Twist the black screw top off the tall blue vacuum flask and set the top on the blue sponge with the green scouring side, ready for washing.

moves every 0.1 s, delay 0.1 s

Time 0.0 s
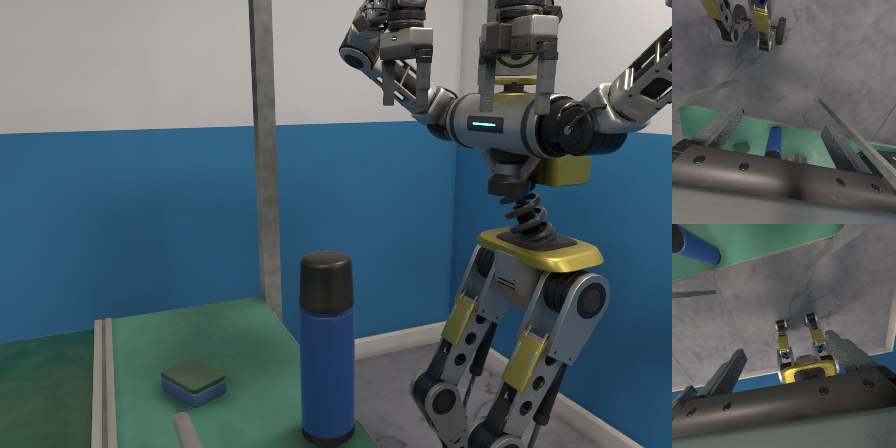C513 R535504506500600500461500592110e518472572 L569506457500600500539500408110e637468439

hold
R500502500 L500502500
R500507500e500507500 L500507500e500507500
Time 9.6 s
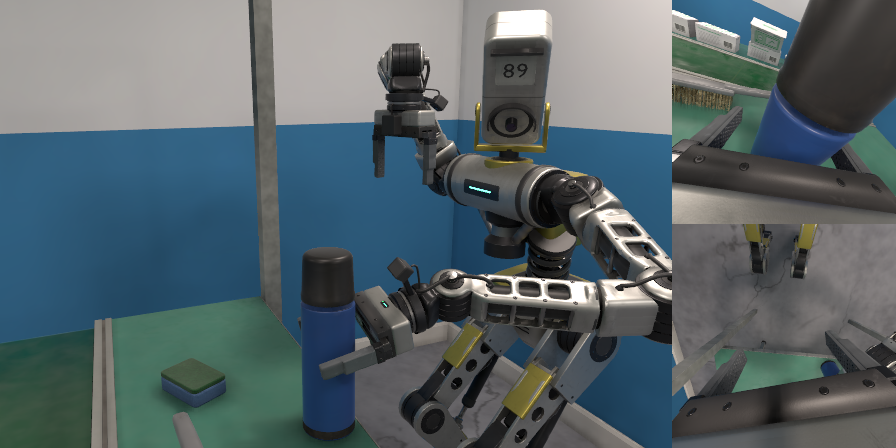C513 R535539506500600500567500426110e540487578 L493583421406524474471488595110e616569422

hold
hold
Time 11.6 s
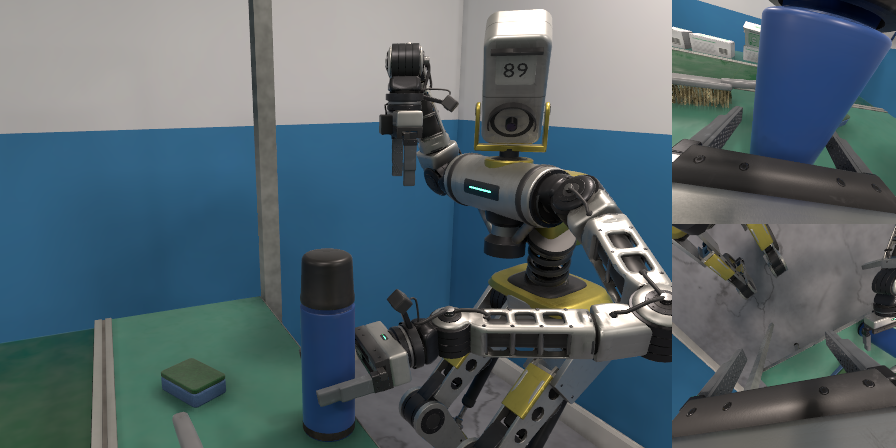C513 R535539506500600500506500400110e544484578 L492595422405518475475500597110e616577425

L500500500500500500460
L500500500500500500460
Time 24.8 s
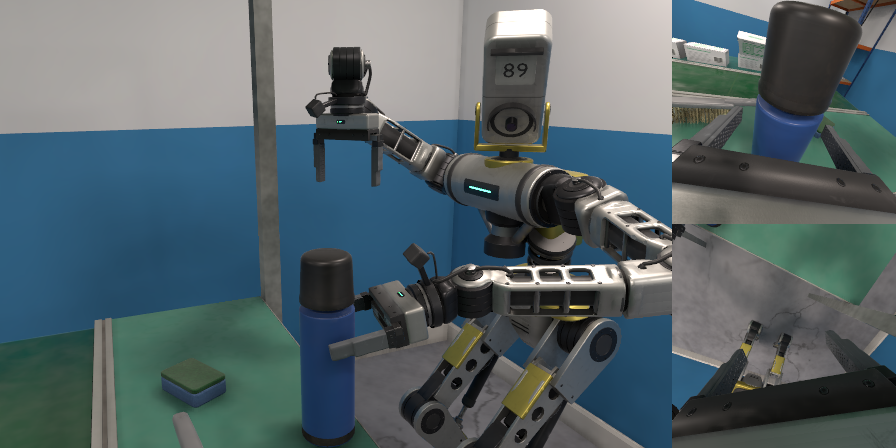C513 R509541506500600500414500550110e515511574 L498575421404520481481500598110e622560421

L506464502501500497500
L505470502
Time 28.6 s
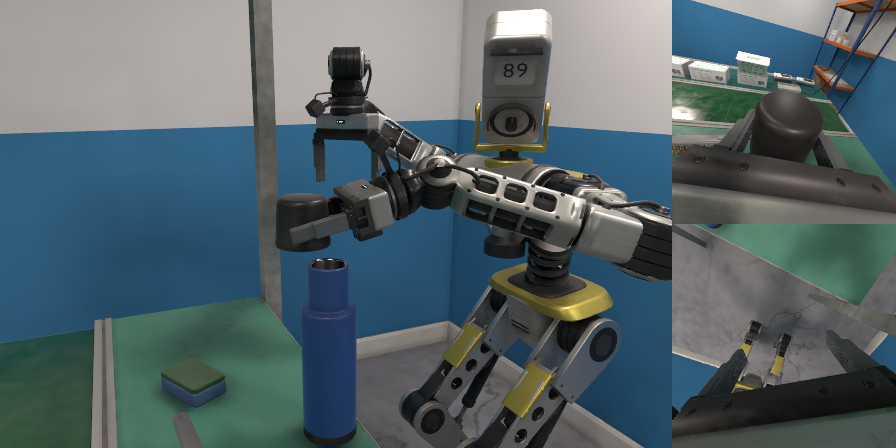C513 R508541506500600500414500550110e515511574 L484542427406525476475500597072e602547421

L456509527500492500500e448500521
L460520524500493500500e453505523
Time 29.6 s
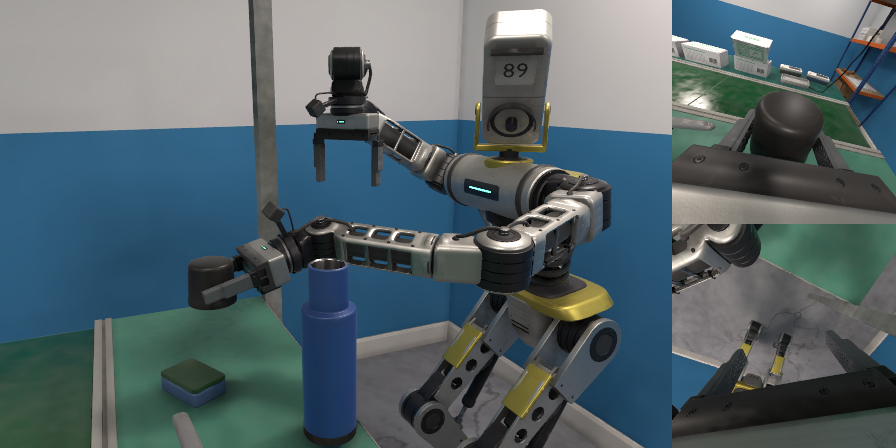C513 R508541506500600500414500550110e515511574 L448573446413524457456500590072e564561444

L487528506500498500500
L492516504
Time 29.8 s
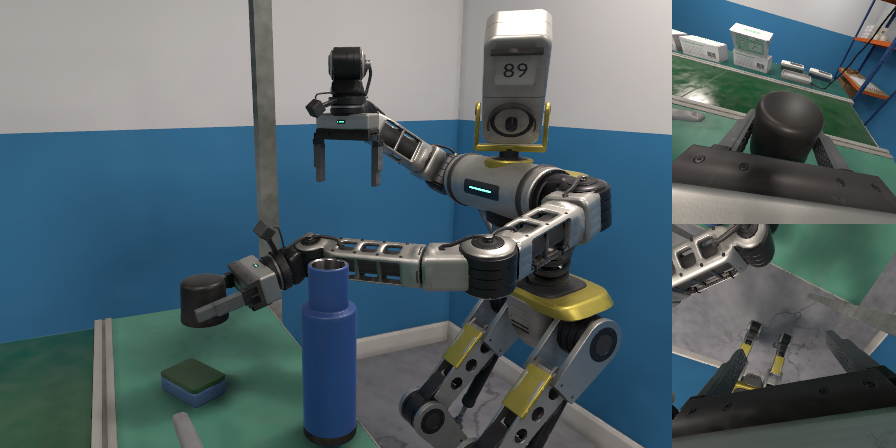C513 R509541506500600500414500550110e515511574 L444581448414524456455500589072e560564449

hold
L500500500
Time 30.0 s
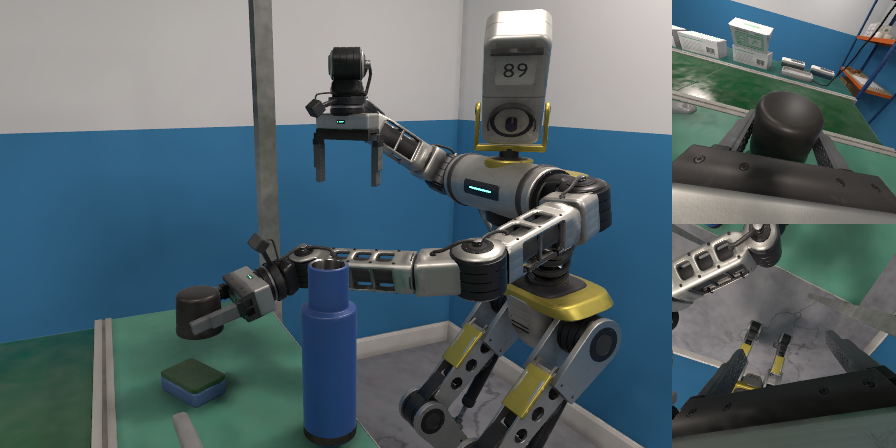C513 R508541506500600500414500550110e515511574 L443585449414524455454500589072e558566452

hold
L500502499
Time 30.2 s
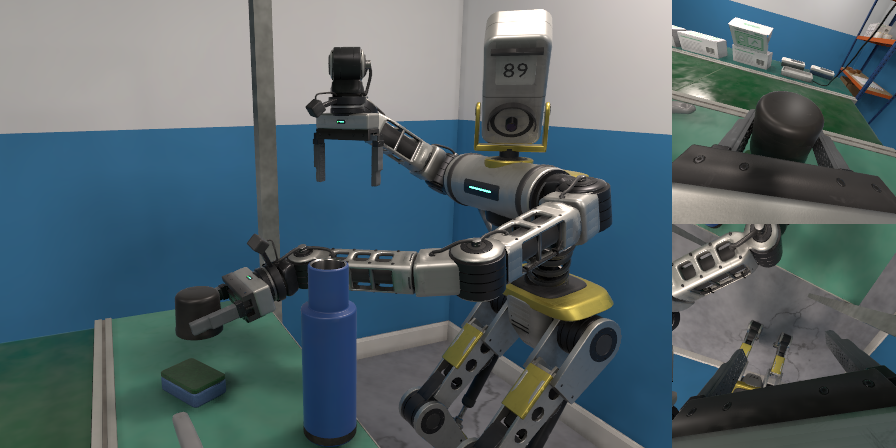C513 R509541506500600500414500550110e515511574 L442585449414524455454500589072e558566453

L496512497
L493524495
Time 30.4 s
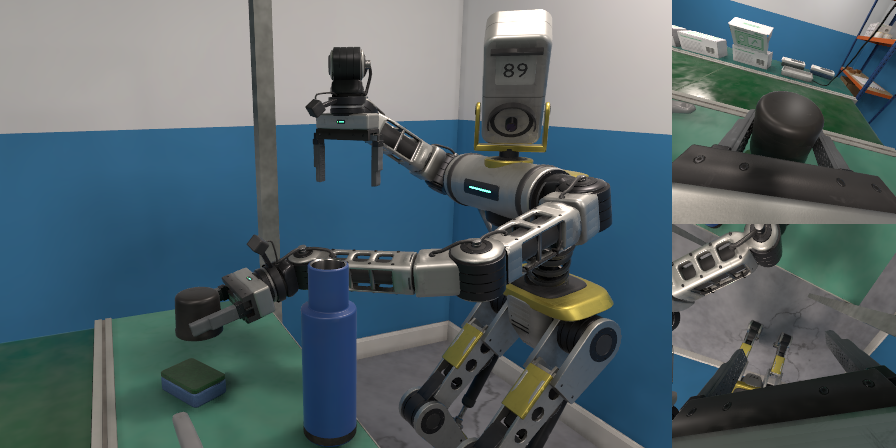C513 R509541506500600500414500550110e515511574 L442586449414524455454500589072e558566453

L492530496
L493528497
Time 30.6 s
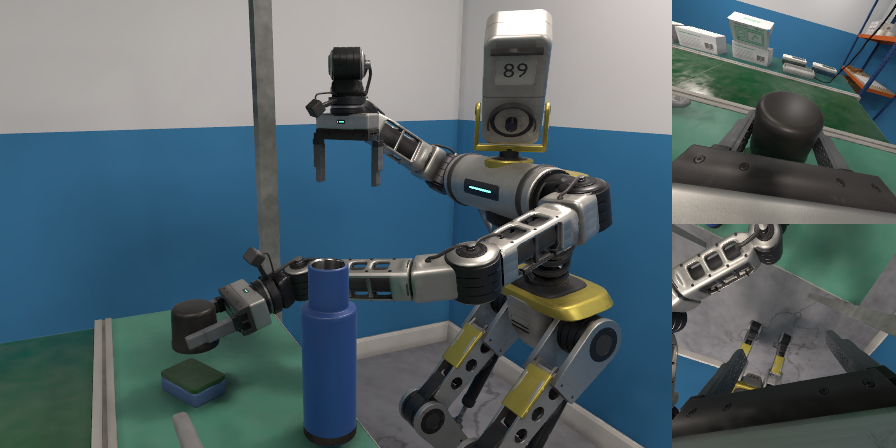C513 R508541506500600500414500550110e515511574 L440592448414524455454500589072e557568455

L496524498
L499520498
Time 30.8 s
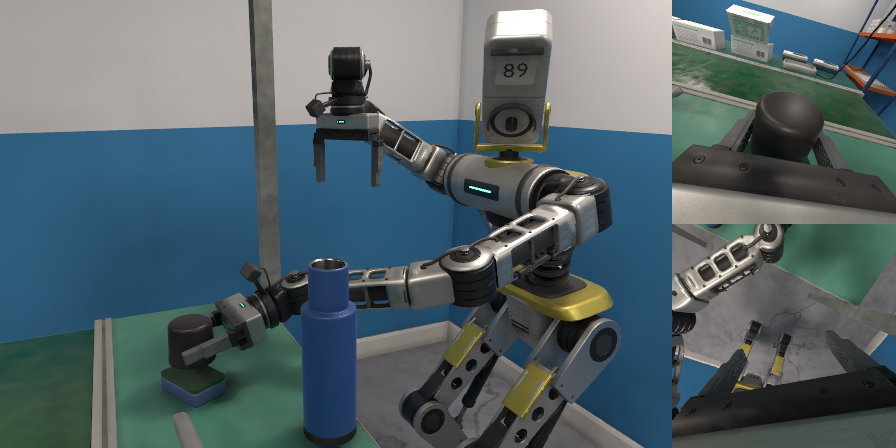C513 R509541506500600500414500550110e515511574 L439598447414524455454500589072e556571458

L500516499
L500511500
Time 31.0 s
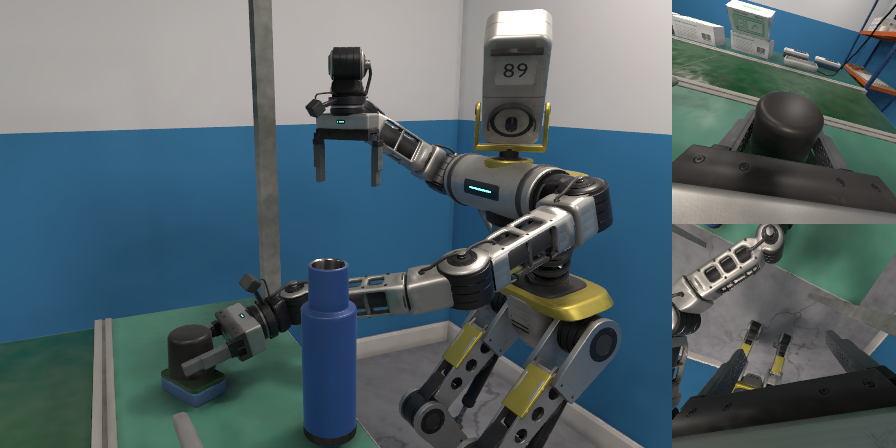C513 R509541506500600500414500550110e515511574 L439602447414524455454500589072e556573460

L500506501
hold
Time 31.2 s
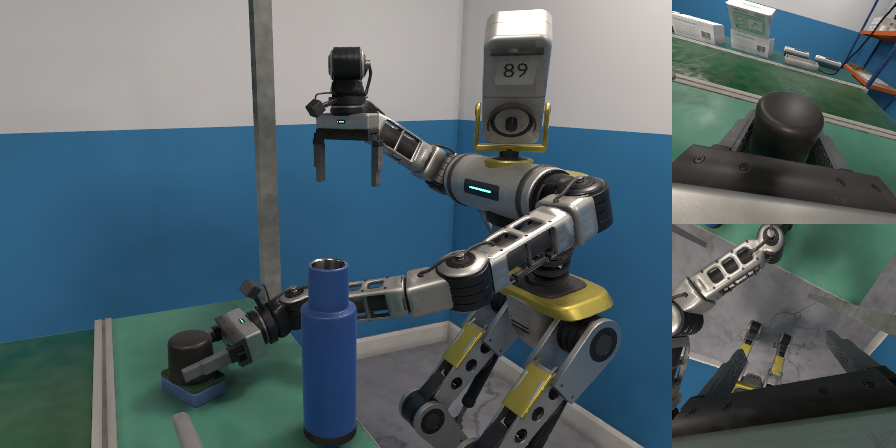C513 R509541506500600500414500550110e515511574 L439603447414524455454500589072e556574461

hold
L500503501501500500539
hold
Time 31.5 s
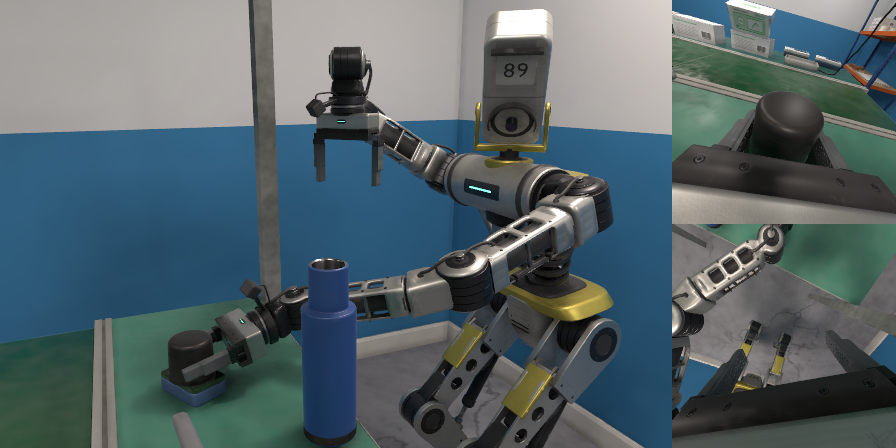C513 R509541506500600500414500550110e515511574 L439603446414524455453500589072e556574461

hold
L500499499
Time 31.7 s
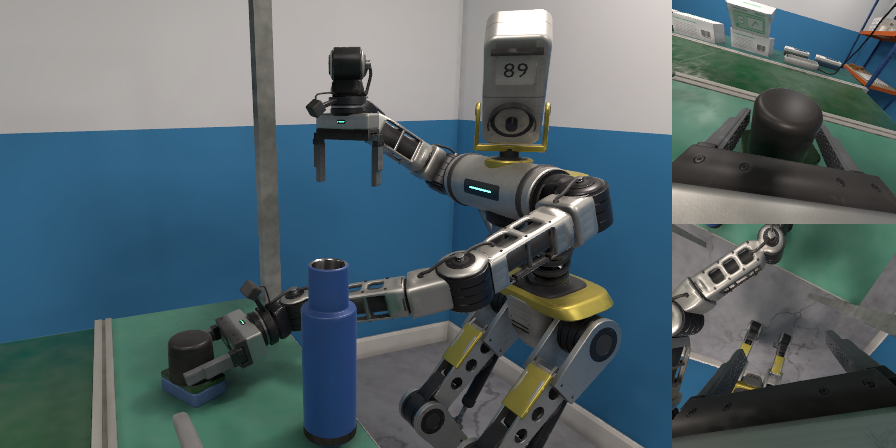C513 R509541506500600500414500550110e515511574 L439604447414524455454500589105e556574461

L502498500
L511493505
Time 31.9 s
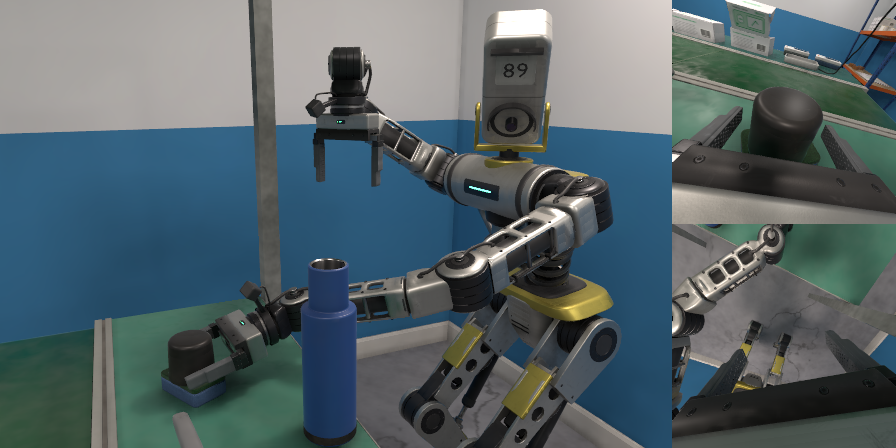C513 R509541506500600500414500550110e515511574 L439604447414524455454500589110e556574461

L522488512
L529482515
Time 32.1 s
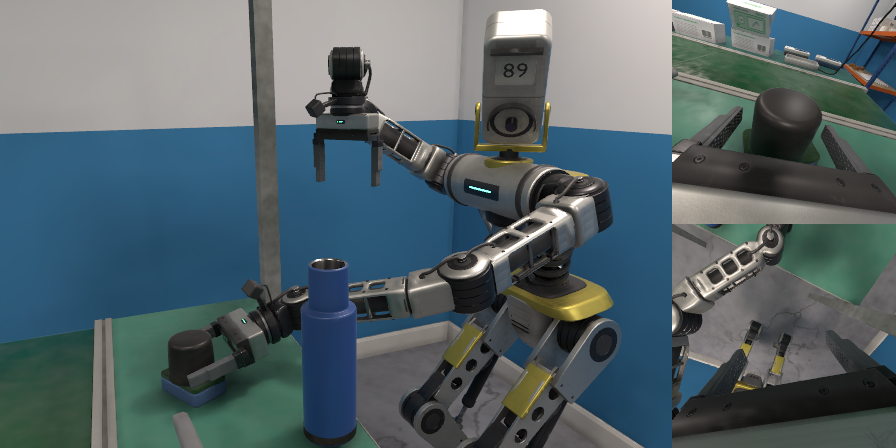C513 R508541506500600500414500550110e515511574 L441603448414524455454500589110e557574459

L531478516
L528474514e514489477
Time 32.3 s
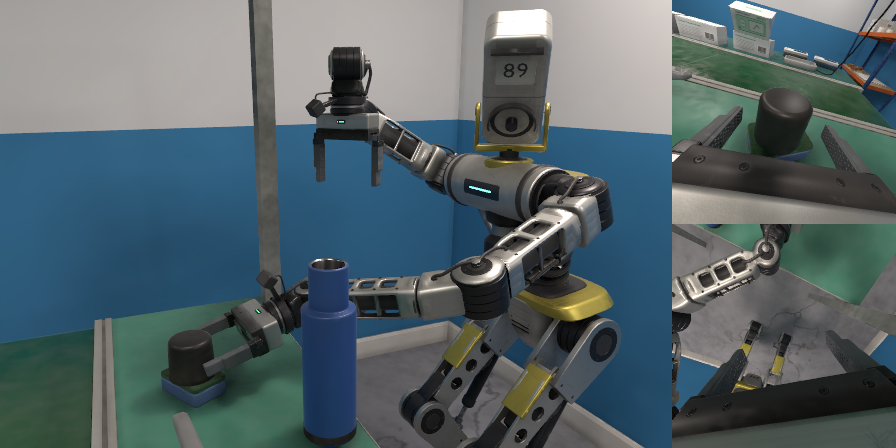C513 R509541506500600500414500550110e515511574 L447600451414524455454500589110e561574452

L524473512
L520475510
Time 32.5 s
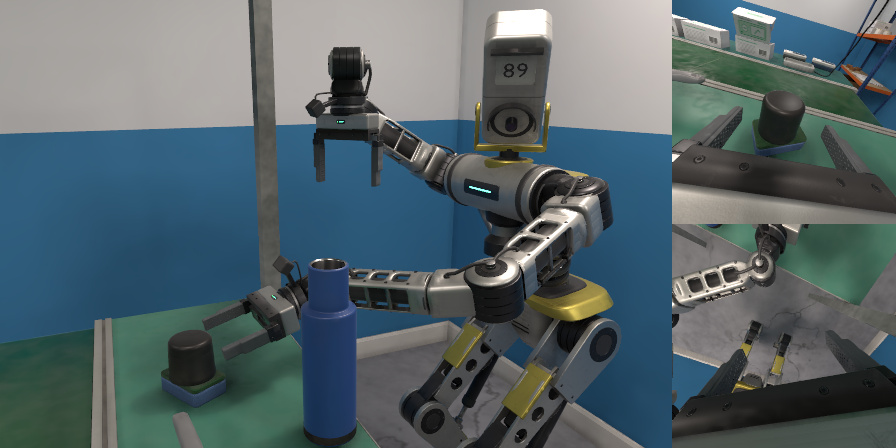C513 R509541506500600500414500550110e515511574 L453594454414524455454499589110e565572447

L516478508
L509486505
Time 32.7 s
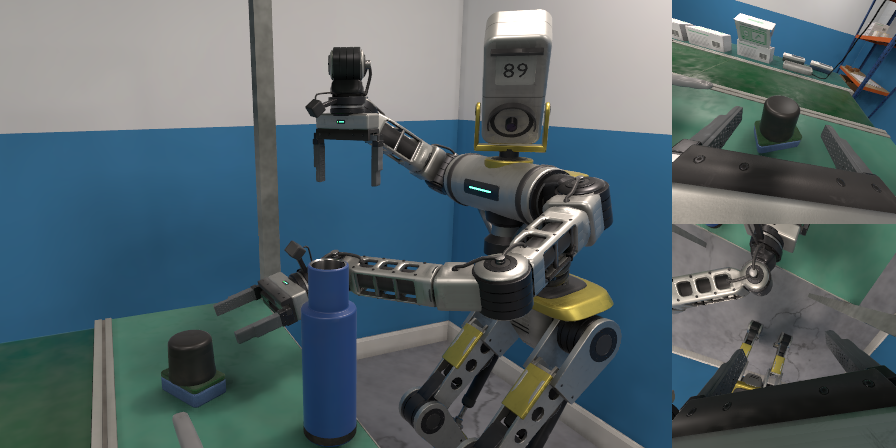C513 R509541506500600500414500550110e515511574 L458589456414524455454499589110e567570444

hold
hold
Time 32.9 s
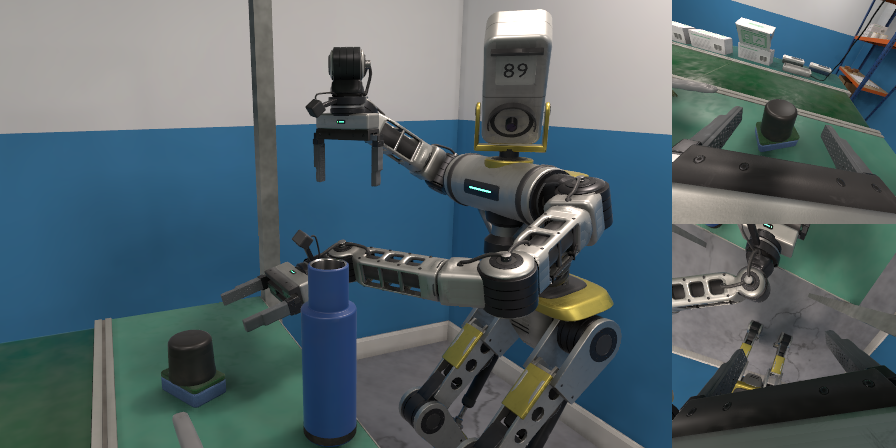C513 R509541506500600500414500550110e515511574 L460585458414524455454500589110e567569443

hold
hold
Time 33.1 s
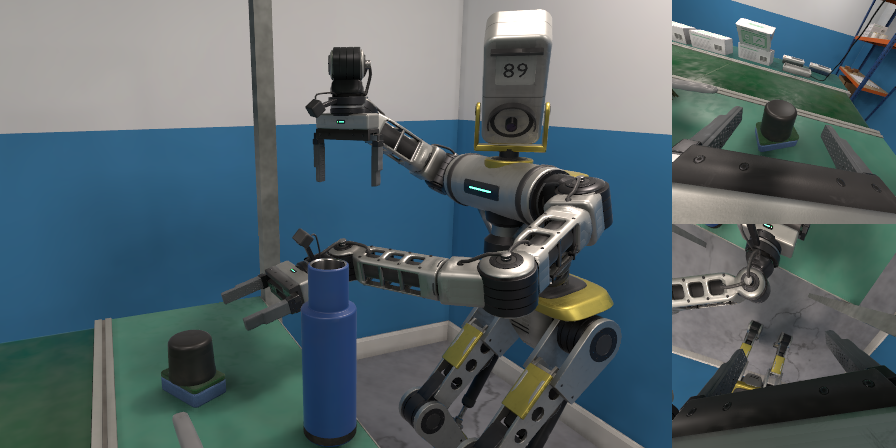C513 R509541506500600500414500550110e515511574 L460585458414524455453500589110e567569443

hold
hold
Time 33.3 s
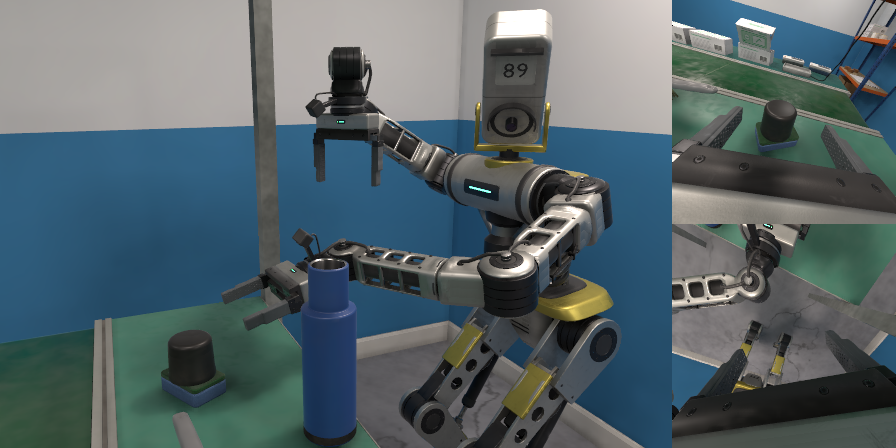C513 R509541506500600500414500550110e515511574 L460585458414524455453500589110e567569443

hold
hold
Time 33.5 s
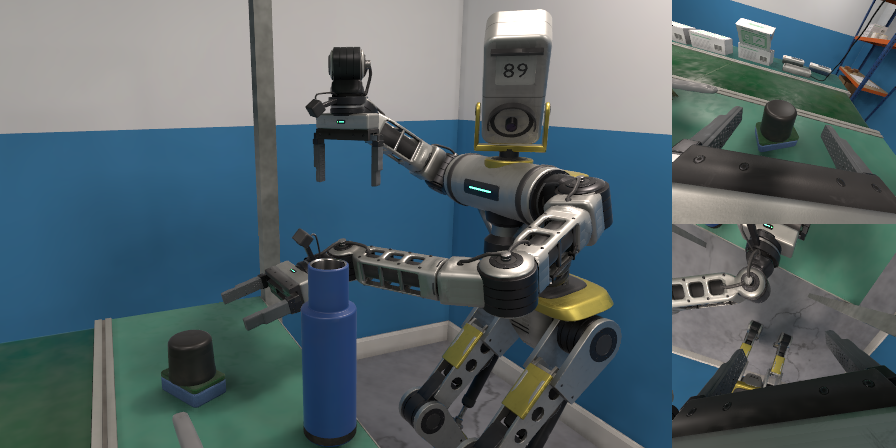C513 R509541506500600500414500550110e515511574 L460585458414524455453500589110e567569443

hold
hold
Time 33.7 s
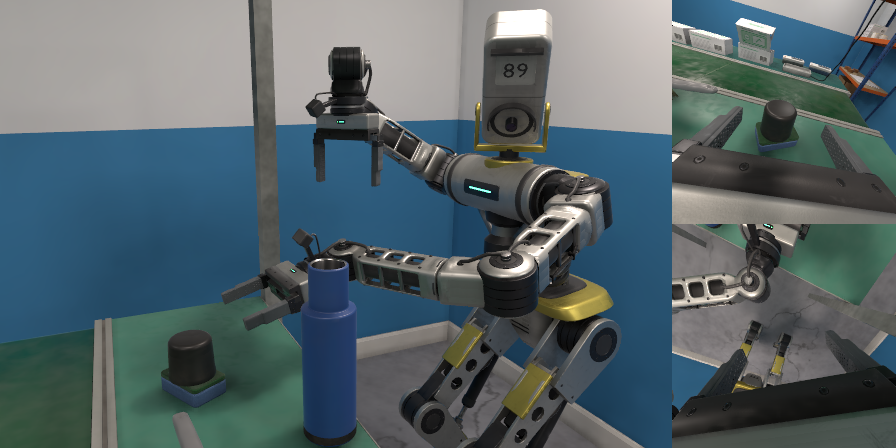C513 R509541506500600500414500550110e515511574 L460585458414524455453500589110e567569443

done
